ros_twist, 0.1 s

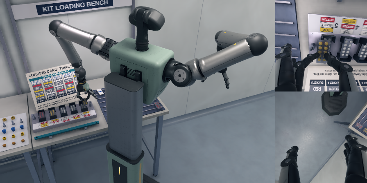R 411 -314 399, 0 0 -100, 0 100 0, 126, tips 0 -75 145, 23 74 147, 0 74 147, -23 74 147. L 92 522 98, 2 -1 -100, -82 57 -2, 10, tips 0 16 145, 23 -85 142, 0 -11 147, -23 -80 144. Base. Camera -956 -644 1312, 67 44 -60, 56 -83 1

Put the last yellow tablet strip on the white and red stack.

right_twist: {linear: {x: 0.000, y: 0.000, z: 0.000}, angular: {x: 0.00, y: 0.00, z: 0.00}}
right_gripper: {position: 0.126}
right_thumb: {thumb_x: 0.000, thumb_y: 0.000, thumb_z: 0.000}
right_index: {index_x: 0.000, index_y: 0.000, index_z: 0.000}
right_middle: {middle_x: 0.000, middle_y: 0.000, middle_z: 0.000}
right_ring: {ring_x: 0.000, ring_y: 0.000, ring_z: 0.000}
left_twist: {linear: {x: -0.038, y: 0.015, z: -0.064}, angular: {x: 0.00, y: 0.00, z: 0.00}}
left_gripper: {position: 0.000}
left_thumb: {thumb_x: 0.000, thumb_y: 0.000, thumb_z: 0.000}
left_index: {index_x: 0.000, index_y: 0.000, index_z: 0.000}
left_middle: {middle_x: 0.000, middle_y: 0.000, middle_z: 0.000}
left_ring: {ring_x: 0.000, ring_y: 0.000, ring_z: 0.000}
cmd_vel: {linear: {x: 0.000, y: 0.000}, angular: {z: 0.00}}
